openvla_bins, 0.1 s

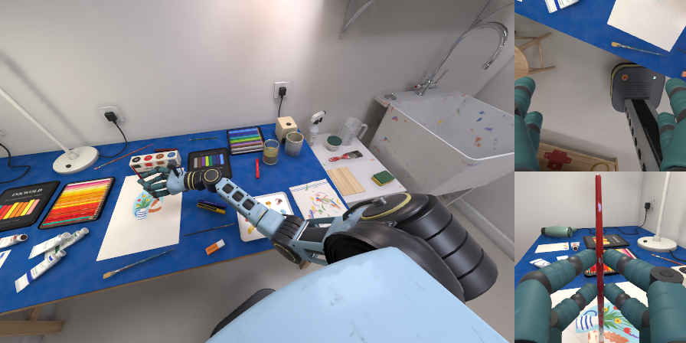R -365 35 567, -100 3 -2, -3 -75 66, 3, tips 19 -10 131, 19 10 131, -19 10 131, -19 -10 131. L -503 78 208, 0 66 75, 83 -42 37, 112, tips 19 66 131, 19 -66 131, -19 -66 131, -19 66 131. Base. Head -34 49. Camera 613, 0 -66 -75

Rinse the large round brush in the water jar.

135 123 128 128 130 131 0 128 128 128 128 128 128 128 128 128 128 128 128 128 128 128 128 128 128 255 128 128 128 128 128 128 128 128 128 128 128 128 128 128 128 128 128
